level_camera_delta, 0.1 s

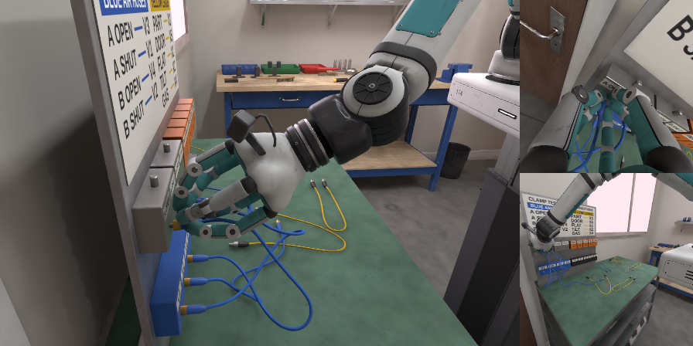R -84 229 352, -86 50 -9, 6 28 96, 14, tips 0 -14 146, 13 -4 146, 8 12 146, -8 15 147, -16 -5 147. Base. Camera 520, 0 45 90, 100 -1 0

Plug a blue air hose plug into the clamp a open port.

R496495500500500501506t500497500i503499500m502502500r492467478l521527475 B500500500
